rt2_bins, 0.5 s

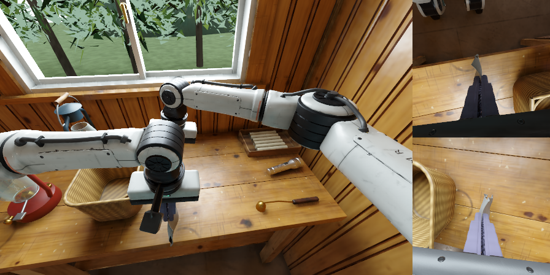R 522 61 139, 0 19 -98, 0 -98 -19, 3. L 352 61 140, 7 12 -99, 0 99 12, 3. Camera 154 -11 559, 76 -10 -64, -13 -99 0

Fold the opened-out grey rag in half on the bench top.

0 127 140 131 131 128 129 245 127 140 131 131 127 129 245
